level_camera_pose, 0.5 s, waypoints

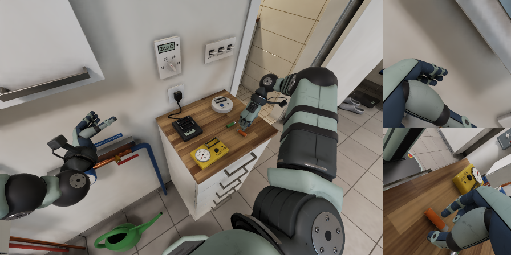R 242 530 457, 0 100 1, -72 1 -69, 17, tips 13 19 105, 12 59 105, 5 37 62, -9 34 56. L -256 323 317, 44 -7 90, 86 -27 -44, 81, tips 13 10 103, 18 -89 104, 3 -89 105, -11 -90 102. Camera 565, 0 76 65, 100 0 0
R561632364500600501428501431017t500500500i500500500m500500500r500500500 L436581329544493590586473456081t500500500i500500500m500500500r500500500

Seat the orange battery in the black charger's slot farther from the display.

R557635363500600500429500429016m500500499 L436581329544493590586474456081
